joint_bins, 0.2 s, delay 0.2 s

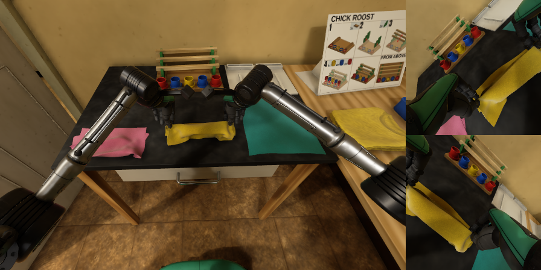R joints 54 34 -51 100 35 -83 44, 554 -116 849, -12 -1 -99, 99 7 -12, 0, tips 10 46 121, 22 51 126, 4 59 126, -13 48 122, -28 50 109. L joints 46 20 -37 97 25 -87 29, 560 81 851, -12 0 -99, -98 17 12, 0, tips 17 -38 123, 21 -51 126, 4 -46 124, -12 -47 121, -28 -49 109. Torso joints 233. Base. Head -3 42. Camera 142 -4 1280, 64 -4 -76, -5 -100 1

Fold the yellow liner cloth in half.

120 135 128 142 119 134 136 0 128 128 128 128 128 128 128 128 128 128 128 128 128 128 128 119 134 127 143 119 134 133 0 128 128 128 128 128 128 128 128 128 128 128 128 128 128 128 128 128 128 128 128 128
